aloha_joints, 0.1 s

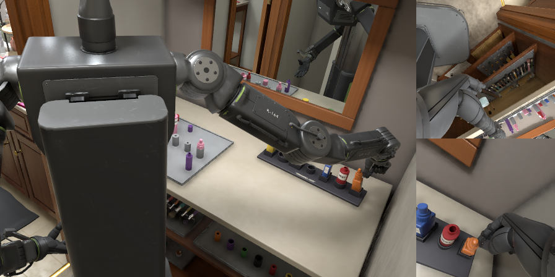R joints -36 50 71 43 66 -53 -18, 68 -811 922, 6 12 -99, 43 -90 -8, 0, tips 13 38 104, 19 44 105, 5 41 105, -9 34 54, -18 33 49. L joints -54 7 2 97 107 -50 55, 146 114 816, 64 -73 22, -5 25 97, 81, tips 13 10 103, 18 -89 104, 3 -90 105, -11 -90 102, -24 -88 86. Torso joints 848. Base. Camera -620 -2 1621, 78 -28 -56, -28 -96 8
[-0.941, 0.124, 0.039, 1.686, 1.863, -0.865, 0.964, 1.00, 0.013, 0.010, 0.103, 0.018, -0.089, 0.104, 0.003, -0.090, 0.105, -0.011, -0.090, 0.102, -0.024, -0.088, 0.086, -0.631, 0.868, 1.232, 0.745, 1.144, -0.928, -0.322, 0.00, 0.013, 0.038, 0.104, 0.019, 0.044, 0.105, 0.005, 0.041, 0.105, -0.009, 0.034, 0.054, -0.018, 0.033, 0.049, 0.848, 0.000, 0.000, 0.000]

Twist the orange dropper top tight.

[-0.940, 0.124, 0.039, 1.686, 1.863, -0.865, 0.963, 1.00, 0.013, 0.010, 0.103, 0.018, -0.089, 0.104, 0.003, -0.090, 0.105, -0.011, -0.090, 0.102, -0.024, -0.088, 0.086, -0.650, 0.847, 1.246, 0.775, 1.144, -0.927, -0.324, 0.00, 0.015, 0.053, 0.098, 0.018, 0.036, 0.102, 0.004, 0.034, 0.101, -0.009, 0.034, 0.053, -0.017, 0.033, 0.048, 0.848, 0.000, 0.000, 0.000]
